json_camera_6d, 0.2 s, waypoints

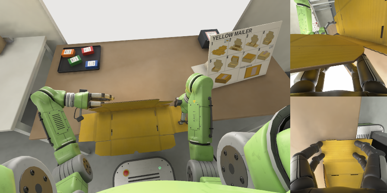R 189 88 740, -5 52 86, 9 86 -51, 80, tips 19 -48 146, 18 48 146, -18 48 147, -18 -48 146. L -157 26 645, 93 7 36, -36 24 90, 0, tips 18 4 145, 18 -6 146, -18 -5 146, -18 5 146. Base. Camera 1442, 0 -50 -87
{"right": {"position": [0.189, 0.088, 0.740], "rotation": [0.994, -0.054, 0.092, 0.093, 0.855, -0.509], "gripper": 0.080, "thumb": [0.019, -0.048, 0.146], "index": [0.018, 0.048, 0.146], "middle": [-0.018, 0.048, 0.147], "ring": [-0.018, -0.048, 0.146]}, "left": {"position": [-0.157, 0.026, 0.645], "rotation": [0.022, 0.968, -0.251, -0.363, 0.242, 0.900], "gripper": 0.000, "thumb": [0.018, 0.004, 0.145], "index": [0.018, -0.006, 0.146], "middle": [-0.018, -0.005, 0.146], "ring": [-0.018, 0.005, 0.146]}, "base": [0.000, 0.000, 0.000]}

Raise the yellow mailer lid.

{"right": {"position": [0.189, 0.096, 0.749], "rotation": [0.994, -0.039, 0.106, 0.087, 0.864, -0.495], "gripper": 0.065, "thumb": [0.019, -0.048, 0.146], "index": [0.018, 0.041, 0.149], "middle": [-0.018, 0.047, 0.147], "ring": [-0.018, -0.053, 0.147]}, "left": {"position": [-0.155, 0.034, 0.642], "rotation": [0.011, 0.978, -0.208, -0.367, 0.198, 0.909], "gripper": 0.000, "thumb": [0.018, -0.019, 0.130], "index": [0.018, 0.028, 0.123], "middle": [-0.018, 0.030, 0.121], "ring": [-0.018, -0.030, 0.121]}, "base": [0.000, 0.000, 0.000]}
